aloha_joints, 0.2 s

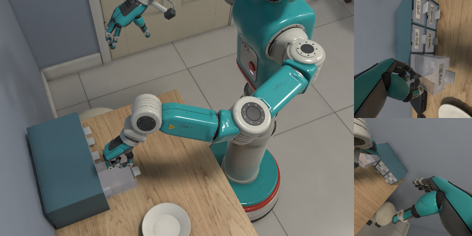R joints 128 3 -73 57 -105 101 -128, 415 14 297, 0 0 -100, 100 0 0, 63, tips 10 -8 81, 14 69 82, 3 70 83, -8 70 80, -19 69 68. L joints 96 31 -71 59 61 -73 -7, 518 191 115, 6 37 -93, -90 42 11, 2, tips 11 -21 72, 12 -38 73, 4 -28 48, -7 -27 43, -14 -26 39. Torso joints 259. Camera 555 582 842, -23 -52 -82, -92 40 0
[1.676, 0.537, -1.235, 1.021, 1.059, -1.278, -0.126, 0.03, 0.011, -0.021, 0.072, 0.012, -0.038, 0.073, 0.004, -0.028, 0.048, -0.007, -0.027, 0.043, -0.014, -0.026, 0.039, 2.241, 0.052, -1.266, 0.998, -1.833, 1.758, -2.239, 1.00, 0.010, -0.008, 0.081, 0.014, 0.069, 0.082, 0.003, 0.070, 0.083, -0.008, 0.070, 0.080, -0.019, 0.069, 0.068, 0.259]

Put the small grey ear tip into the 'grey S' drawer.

[1.670, 0.504, -1.235, 0.947, 1.057, -1.245, -0.160, 0.01, 0.011, -0.023, 0.072, 0.012, -0.037, 0.073, 0.004, -0.029, 0.048, -0.007, -0.027, 0.043, -0.014, -0.026, 0.039, 2.241, 0.052, -1.265, 0.998, -1.833, 1.758, -2.239, 1.00, 0.010, -0.008, 0.081, 0.014, 0.069, 0.082, 0.003, 0.070, 0.083, -0.008, 0.070, 0.080, -0.019, 0.069, 0.068, 0.259]
